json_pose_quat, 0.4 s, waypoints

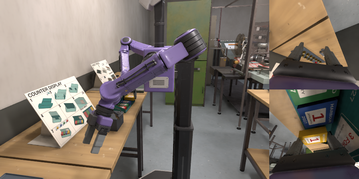R 282 -191 930, -5 -45 -89, 99 -11 0, 79. L 281 594 993, 33 33 -89, -70 71 0, 70. Base. Camera 12 1158 1374, 16 -95 -27, -99 -16 -3
{"right": {"position": [0.282, -0.191, 0.930], "rotation": [0.156, 0.723, 0.650, -0.172], "gripper": 0.079}, "left": {"position": [0.281, 0.594, 0.993], "rotation": [0.221, -0.366, 0.899, 0.093], "gripper": 0.070}, "base": [0.000, 0.000, 0.000]}

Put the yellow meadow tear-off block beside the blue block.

{"right": {"position": [0.281, -0.192, 0.917], "rotation": [0.157, 0.723, 0.650, -0.172], "gripper": 0.069}}
